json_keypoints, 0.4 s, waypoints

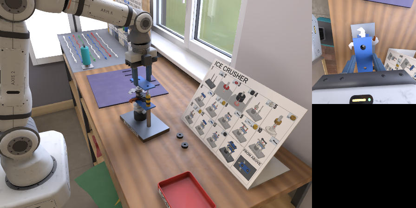R 505 99 218, 0 0 -100, 97 25 0, 47. Camera 266 -694 643, 29 79 -54, 94 -35 0
{"arm": {"points": [504.3, 99.4, 338.3, 472.5, 91.1, 218.2, 537.1, 107.8, 218.4]}}

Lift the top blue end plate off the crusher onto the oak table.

{"arm": {"points": [442.2, -18.9, 316.9, 415.1, -26.0, 196.8, 470.1, -11.8, 197.0]}}
